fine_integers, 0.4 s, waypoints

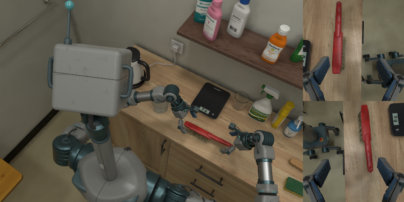R 433 -354 180, 9 55 -83, 99 -15 1, 96. L 456 -165 169, -8 -56 -82, -99 14 0, 96. Base. Camera -232 -259 1400, 50 22 -84, 42 -91 1
43319,-35450,17973,-20406,-17641,-6275,9599,45591,-16531,16857,17293,-19910,5376,9600,0,0,0

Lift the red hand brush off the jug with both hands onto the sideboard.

43263,-35437,17963,-20374,-17653,-6253,9547,45484,-16644,16890,17272,-19907,5356,9600,13,-18,-1
